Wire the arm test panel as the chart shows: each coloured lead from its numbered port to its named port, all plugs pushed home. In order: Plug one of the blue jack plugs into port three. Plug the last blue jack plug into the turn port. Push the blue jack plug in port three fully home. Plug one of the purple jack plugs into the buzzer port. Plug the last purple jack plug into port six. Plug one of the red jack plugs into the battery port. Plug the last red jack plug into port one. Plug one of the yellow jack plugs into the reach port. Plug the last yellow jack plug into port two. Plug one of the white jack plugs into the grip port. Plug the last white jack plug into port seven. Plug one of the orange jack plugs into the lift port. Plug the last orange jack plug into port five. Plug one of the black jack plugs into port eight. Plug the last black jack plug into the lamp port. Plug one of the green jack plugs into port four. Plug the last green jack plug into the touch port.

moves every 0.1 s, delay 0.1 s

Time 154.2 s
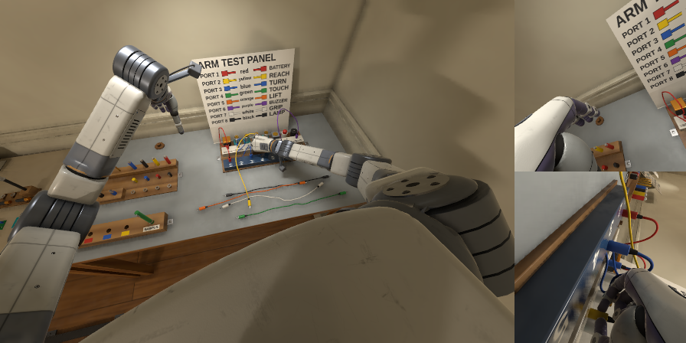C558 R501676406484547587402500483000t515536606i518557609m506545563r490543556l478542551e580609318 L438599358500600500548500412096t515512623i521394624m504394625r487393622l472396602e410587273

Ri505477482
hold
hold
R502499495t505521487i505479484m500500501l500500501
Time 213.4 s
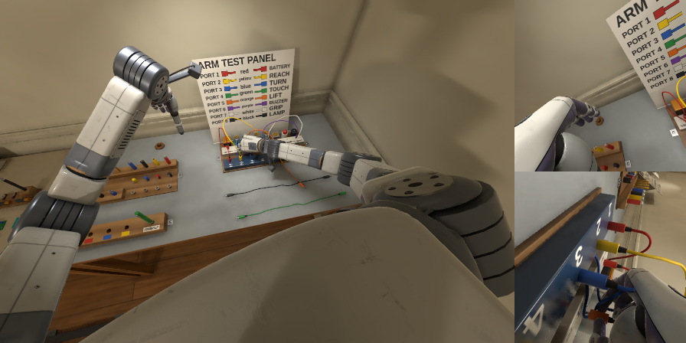C558 R488674402485551584402500482002t517535606i519557609m507545564r490543557l478542551e574610320 L438599358500600500548500412096t515512623i521394624m504394625r487393622l472396602e410587272

R501504500t504523485i504478483
R502505500i503477482m500500499r499500499l501500500
R502507500l500500499
R502509500
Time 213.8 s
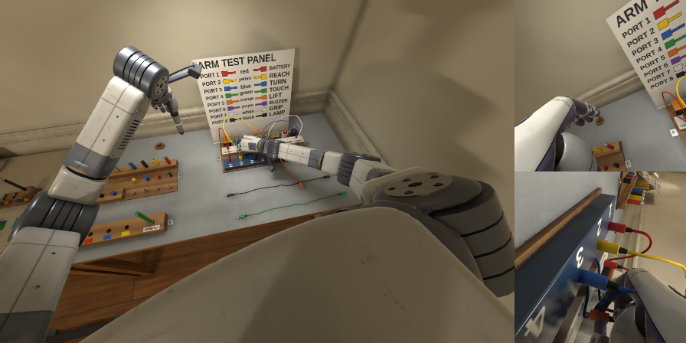C558 R488675402485551584402500482001t516535606i519557609m506545563r490543556l478542552e574611320 L438599358500600500548500412096t515512623i521394624m504394625r487393622l472396602e410587273

R502512500
R502513500
R502515500
R502516500
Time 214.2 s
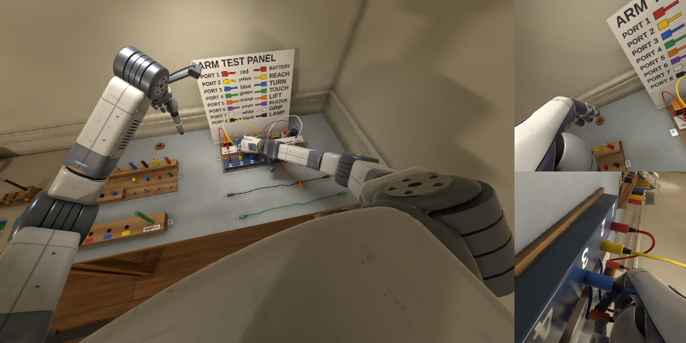C558 R488676403485551585402499483001t516535606i519557609m506545563r489543556l478542551e572611321 L438599358500600500548500412096t515512623i521394624m504394625r487393622l472396602e409587273

hold
R502515499
R501512499
R502508499
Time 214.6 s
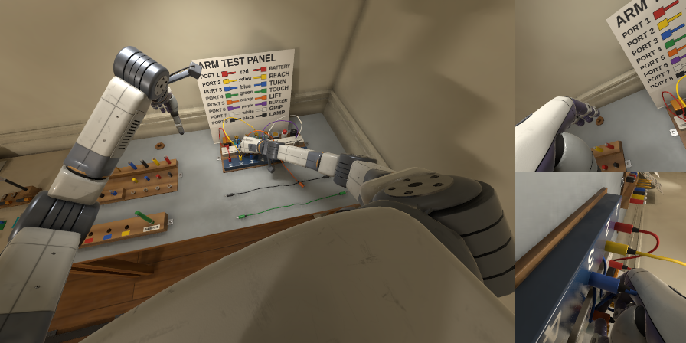C558 R488677403485552584401500483001t515535606i519557609m506545563r489543556l478542551e572612320 L438599358500600500548500412096t515512623i521394624m504394625r487393622l472396602e410587273

R502505499
R501502499
R501500499501499500500
hold
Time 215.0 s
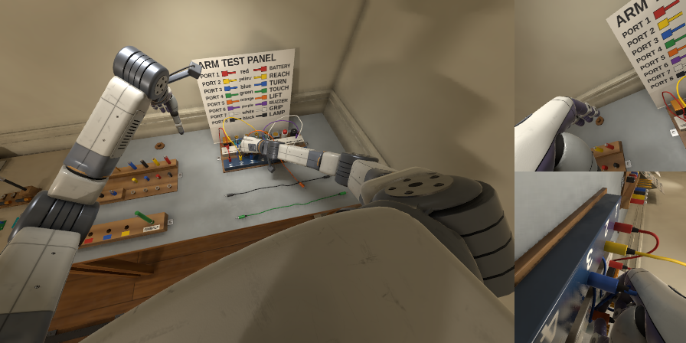C558 R488677402486553584401500483001t516535607i519556609m506545563r489543556l478542551e573611320 L438599358500600500548500412096t515512623i521394624m504394625r487393622l472396602e410587272

hold
hold
R502500495t504521486i504480484m500500501
R504498490t503511495i502490492m500499505r501498503l501499503
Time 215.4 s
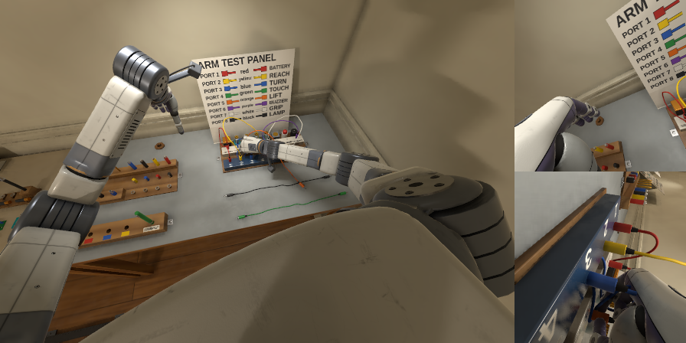C558 R488677402486553584401500483001t516535607i519556610m506545563r489543556l478542551e573611320 L438599358500600500548500412096t515512623i521394624m504394625r487393622l472396602e410587272

R505495484t501499499i499504497m500498508r501498507l501497505
R506491477t501493500i499509498m500500506r500499505l501498504
R507484473t500492500i498510499m500500506r500500503
R506477475501500500500t500494501m500499503r500500502l500500502
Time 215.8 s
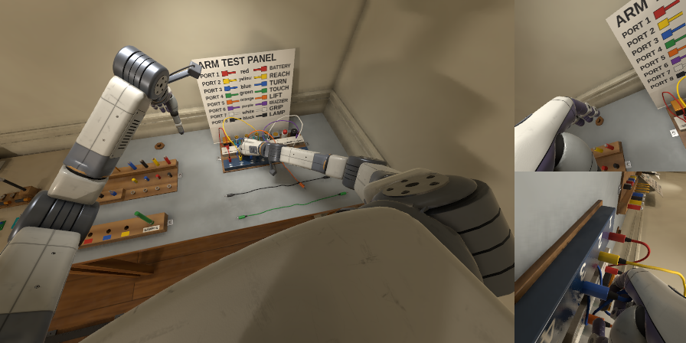C558 R490673395485552584402500483010t518530607i518564607m506544571r490541562l479539556e580611316 L438599358500600500548500412096t515512623i521394624m504394625r487393622l472396602e410587273

R504474477497502496500t500499499i500501500m500500502
R504472476493504491500t500500499m500500501r500500502l500500502
R507472475487507486500r500500502
R512476472481510483500r500500502l501500502
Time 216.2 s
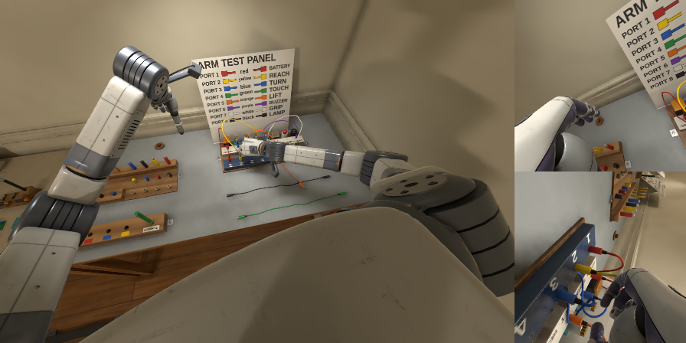C558 R493663385495560580401509487011t517528606i518566607m506543574r490541564l478539558e589601320 L438599358500600500548500412096t515512623i521394624m504394625r487393622l472396602e410587272

R520481473477511481500
R526488475474510482500
R531493479472509485500
R534497482470508488500
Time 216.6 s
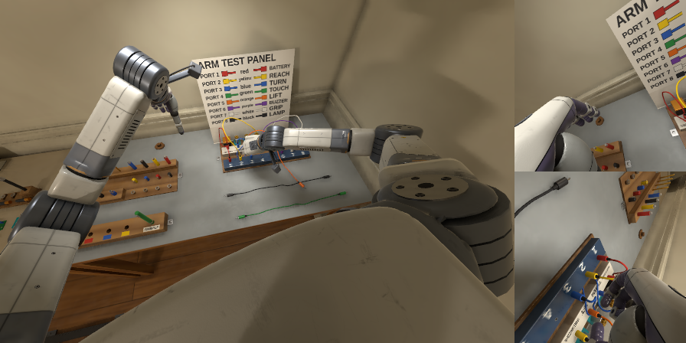C558 R504658374522580556405530494011t517528606i518566607m506543574r490541566l479539559e591589328 L438599358500600500548500412096t515512623i521394624m504394625r487393622l472396602e410587272

R537501484469506490500
R537504486469504493500
R537507488468501496500
R537510490467498499500
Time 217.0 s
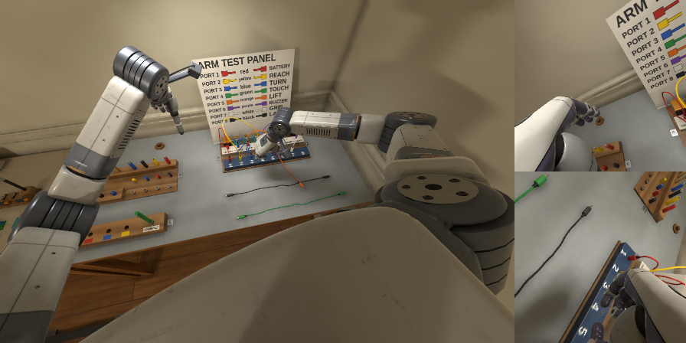C558 R519660367534592519408537485011t517528606i518566607m506543574r490541566l479539560e593583329 L438599358500600500548500412096t515512623i521394624m504394625r487393622l472396602e410587272

R536514491468495502500
R535517491470492504500
R534520491471488505500
R531521492472485505500
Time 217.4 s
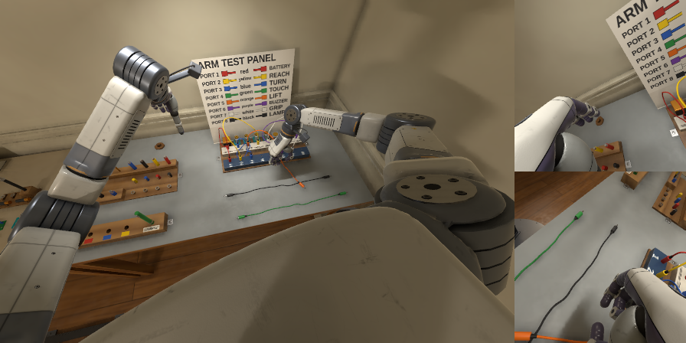C558 R533666362531593483411523462011t517528606i518566607m506543574r490541566l479539560e591586329 L438599358500600500548500412096t515512623i521394624m504394625r487393622l472396602e409587272

R528522492476485505500
R524522493480486504500
R518519495486488503500
R512514496490490502500
